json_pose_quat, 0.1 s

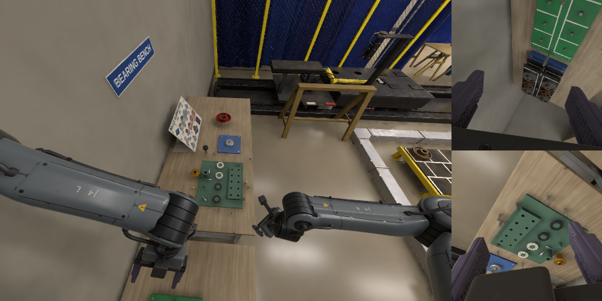R 376 -165 1221, 29 7 -96, -61 78 -13, 94. L 200 189 1377, -53 37 -76, -15 -93 -35, 94. Base. Head 0 54. Camera 234 0 1910, 59 0 -80, -1 -100 0
{"right": {"position": [0.376, -0.165, 1.221], "rotation": [0.149, -0.333, 0.931, -0.016], "gripper": 0.094}, "left": {"position": [0.200, 0.189, 1.377], "rotation": [0.191, -0.938, 0.022, 0.288], "gripper": 0.094}, "base": [0.000, 0.000, 0.000], "head": [-0.006, 0.935]}

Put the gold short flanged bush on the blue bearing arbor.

{"base": [0.016, -0.012, 0.078]}
